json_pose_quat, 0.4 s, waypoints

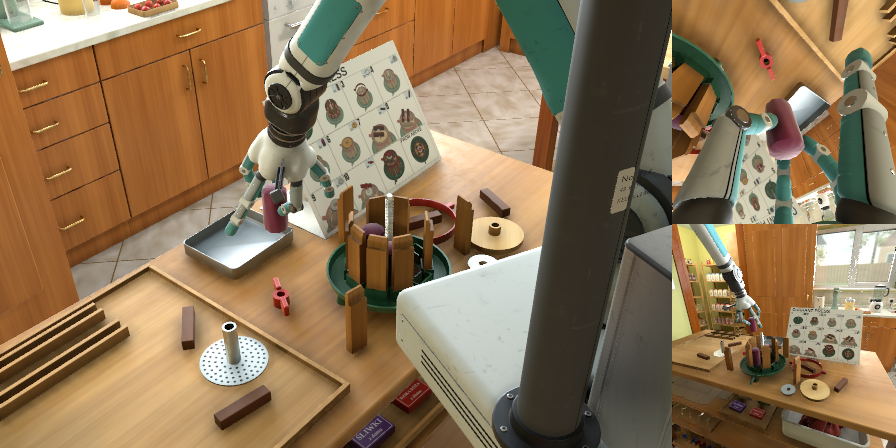R 617 203 211, 36 7 -93, 91 17 37, 38, tips 0 -27 146, 100 -32 140, 16 22 146, -16 22 146, -90 -29 145. Base. Camera -372 504 847, 77 -32 -56, -40 -92 -3
{"arm": {"position": [0.617, 0.203, 0.211], "rotation": [0.120, 0.628, 0.755, 0.145], "gripper": 0.038, "thumb": [0.000, -0.027, 0.146], "index": [0.100, -0.032, 0.140], "middle": [0.016, 0.022, 0.146], "ring": [-0.016, 0.022, 0.146], "little": [-0.090, -0.029, 0.145]}, "base": [0.000, 0.000, 0.000]}

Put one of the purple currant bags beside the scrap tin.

{"arm": {"position": [0.635, 0.258, 0.124], "rotation": [0.146, 0.751, 0.632, 0.122], "gripper": 0.023, "thumb": [0.000, -0.014, 0.141], "index": [0.100, -0.033, 0.140], "middle": [0.008, 0.012, 0.141], "ring": [-0.009, 0.014, 0.142], "little": [-0.091, -0.029, 0.144]}}
